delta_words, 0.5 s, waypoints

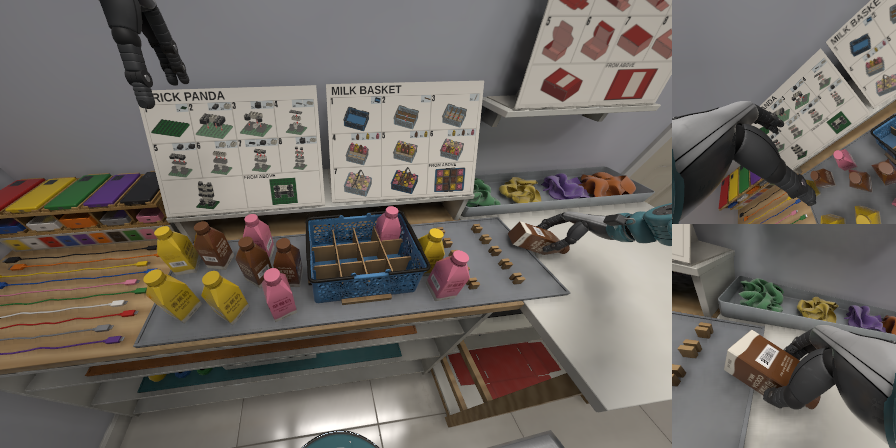R 591 476 428, -43 90 5, 24 6 97, 46, tips 15 16 124, 21 77 125, 4 77 125. L -225 71 338, 0 100 0, 18 0 -98, 96, tips 15 12 123, 21 -106 124, 4 -106 125. Camera 513, 0 69 72, 100 0 0

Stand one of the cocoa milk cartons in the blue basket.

R left 15 up 64 near 6 tipaway 1 ccw 2 tipright 7 close 15t503530492i500480496m500488497 L right 0
